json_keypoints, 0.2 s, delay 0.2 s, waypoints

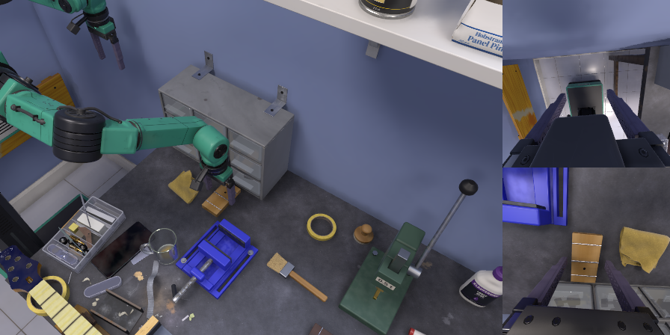R 311 -575 783, 7 1 -100, 3 100 1, 74. L 435 -44 934, 0 0 -100, 0 -100 0, 80. Camera -156 -1008 1704, 51 35 -79, 58 -81 1
{"right": {"points": [303.1, -576.6, 902.8, 310.1, -622.2, 782.5, 312.4, -528.5, 783.6]}, "left": {"points": [435.5, -44.7, 1054.1, 435.3, -94.4, 934.0, 435.3, 5.6, 934.2]}}

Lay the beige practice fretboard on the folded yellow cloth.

{"right": {"points": [304.3, -578.2, 887.4, 311.8, -625.3, 767.7, 314.1, -531.6, 767.7]}, "left": {"points": [434.8, -43.9, 1054.2, 434.6, -93.8, 934.2, 434.7, 6.2, 934.3]}}
